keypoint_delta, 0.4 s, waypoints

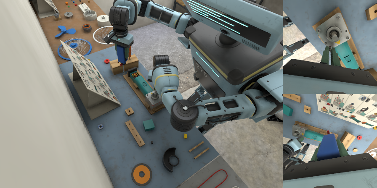R -83 583 687, 0 100 0, -89 0 45, 42. L 111 765 605, 0 100 0, -97 0 23, 8. Base. Camera 861, 2 81 59, 100 -3 0

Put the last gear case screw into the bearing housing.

R500499500492500504510500495 L500506499505501500496501502 B500500500
